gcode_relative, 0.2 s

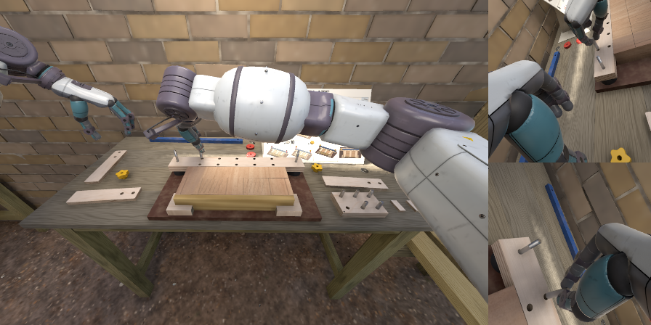R 731 243 122, 28 -22 -93, 73 68 6, 0, tips 26 46 153, 29 69 154, 9 56 78. L 690 529 175, 1 0 -100, -57 82 0, 68, tips 21 -14 153, 29 -102 155, 6 -102 155. Camera 265 13 421, 79 12 -60, 15 -99 0

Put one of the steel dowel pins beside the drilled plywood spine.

T1 G91 G1 X-0.8 Y-1.7 Z-2.0 A0.3 B-0.6 C-0.1 S0.0
T2 G91 G1 X0.0 Y0.0 Z0.0 A0.0 B0.0 C0.0 S67.9
